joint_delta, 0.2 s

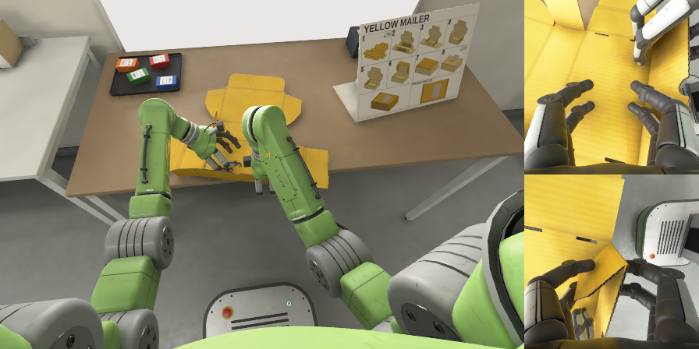R joints -20 -17 63 67 119 148 -38, 449 -61 770, 0 -1 -100, -100 3 0, 23, tips 19 -28 131, 18 11 127, -18 10 127, -18 -38 147. L joints -2 1 57 39 81 -119 44, 546 22 775, -4 -64 -77, -100 6 0, 52, tips 19 34 146, 18 -34 147, -18 -34 146, -18 34 146. Torso joints 604. Base. Camera 99 -9 1434, 49 -7 -87, -13 -99 0

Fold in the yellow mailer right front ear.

R500494505503498504497485t500502499i500496497m500500501r500499500 L500491508504502497504501t500500500i500500500m500500499r500500500
